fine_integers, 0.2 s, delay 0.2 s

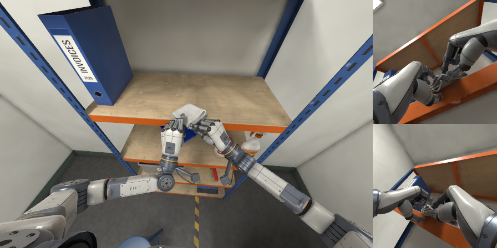R 429 6 1311, 52 83 -20, 11 17 98, 0, tips 14 37 125, 16 52 126, 6 45 63, -10 43 56, -22 42 51. L 454 49 1307, 99 -16 -4, -5 -2 -100, 28, tips 15 -17 124, 15 -77 125, 6 -43 75, -10 -40 66, -22 -39 60. Camera 119 7 1666, 67 6 -74, 8 -100 0
42866,632,131121,6084,21097,17162,0,1395,3716,12523,1641,5229,12585,633,4473,6275,-975,4299,5591,-2195,4184,5103,45404,4868,130663,-11814,13499,-13190,2793,1471,-1706,12427,1516,-7688,12541,589,-4309,7450,-970,-4004,6598,-2156,-3932,5954

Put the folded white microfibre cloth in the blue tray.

42865,629,131125,6083,21095,17162,0,1655,5548,11849,1940,3358,11778,634,4476,6267,-984,4321,5575,-2145,4116,5129,45416,4893,129793,-11812,13524,-13189,2768,1462,-1719,12427,1445,-7683,12549,589,-4317,7469,-973,-3995,6597,-2096,-3933,5951
